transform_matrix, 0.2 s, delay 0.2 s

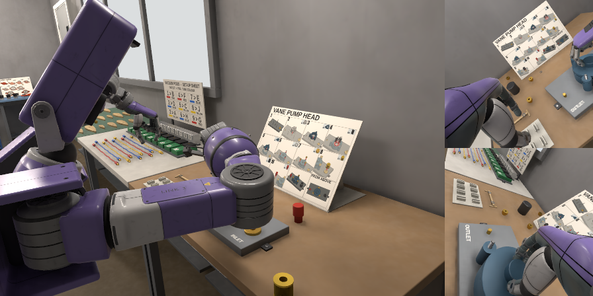R 523 105 98, -1 2 -100, 62 79 1, 31, tips 15 23 124, 24 68 125, 5 69 125, -10 43 55. L 395 369 229, 0 0 -100, -100 0 0, 18, tips 15 -24 125, 16 -70 125, 6 -43 74, -10 -40 66. Base. Camera 104 -717 517, 44 85 -30, 87 -48 -7
right matrix: -0.786 0.618 -0.007 0.523 0.618 0.786 0.018 0.105 0.016 0.010 -1.000 0.098; gripper: 0.031; thumb: 0.015 0.023 0.124; index: 0.024 0.068 0.125; middle: 0.005 0.069 0.125; ring: -0.010 0.043 0.055
left matrix: -0.003 -1.000 -0.003 0.395 -1.000 0.003 -0.001 0.369 0.001 0.003 -1.000 0.229; gripper: 0.018; thumb: 0.015 -0.024 0.125; index: 0.016 -0.070 0.125; middle: 0.006 -0.043 0.074; ring: -0.010 -0.040 0.066
base: 0.000 0.000 0.000

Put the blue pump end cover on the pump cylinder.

right matrix: -0.785 0.619 -0.007 0.523 0.619 0.785 0.017 0.104 0.016 0.009 -1.000 0.098; gripper: 0.016; thumb: 0.019 0.060 0.109; index: 0.021 0.047 0.118; middle: 0.005 0.050 0.117
left matrix: -0.003 -1.000 -0.002 0.395 -1.000 0.003 -0.001 0.369 0.001 0.002 -1.000 0.230; gripper: 0.026; thumb: 0.014 -0.016 0.125; index: 0.015 -0.080 0.127; middle: 0.006 -0.044 0.074; ring: -0.010 -0.041 0.065
